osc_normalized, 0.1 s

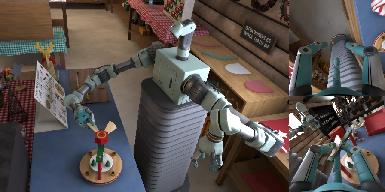R 544 39 228, -17 99 2, 46 10 -88, 0, tips 0 -10 146, 6 4 145, -5 4 145. L 223 495 309, 1 -1 -100, 99 -11 1, 55, tips 0 36 147, 31 -18 147, -30 -18 147. Base. Camera 798 874 1066, -44 -68 -59, -87 48 10

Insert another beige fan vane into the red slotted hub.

[0.000, 0.000, 0.000, 0.000, 0.000, 0.000, 0.96, 0.000, -0.024, 0.017, 0.027, 0.015, 0.022, -0.022, 0.017, 0.018, 0.000, 0.000, 0.000, 0.000, 0.000, 0.000, 0.23, 0.000, 0.000, 0.000, 0.000, 0.000, 0.000, 0.000, 0.000, 0.000, 0.000, 0.000, 0.000]
